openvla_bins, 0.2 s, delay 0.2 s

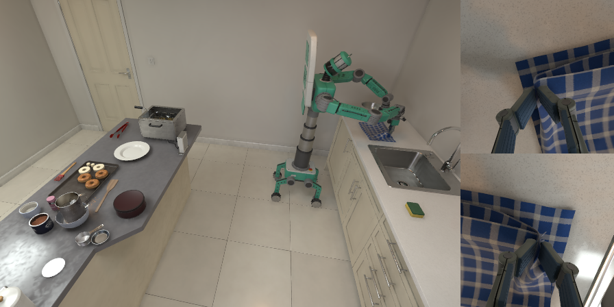R 1407 -188 2080, 8 82 57, -19 57 -80, 5. L 1453 -323 2270, 11 82 56, -19 57 -80, 4. Base. Camera 1107, 1 -81 -58

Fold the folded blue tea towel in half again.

128 128 128 128 128 128 0 128 128 128 128 128 128 13 128 128 128
